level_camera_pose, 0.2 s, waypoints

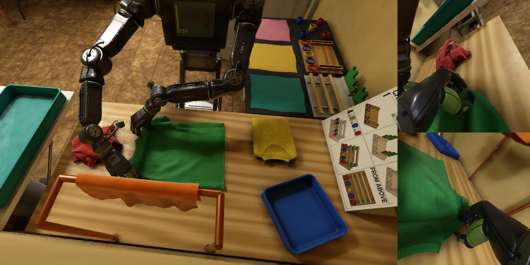R -275 785 277, 12 98 -12, 71 -17 -68, 31, tips 15 23 124, 21 70 125, 4 69 125, -13 69 121, -28 71 109. L -256 786 502, 0 100 0, 94 0 33, 31, tips 15 -24 124, 21 -70 125, 4 -70 125, -13 -70 122, -28 -71 109. Base. Camera 812, 0 86 52, 100 0 0
R431696319512598488571483432031t500500500i500500500m500500500r500500500l500500500 L436696375500600500594500533031t500500500i500500500m500500500r500500500l500500500 B500500500

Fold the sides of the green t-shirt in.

R431696319512598488571483432030t500501500i500499500 L436696375500600500594500533030t500499500i501500500r500500501l500499500
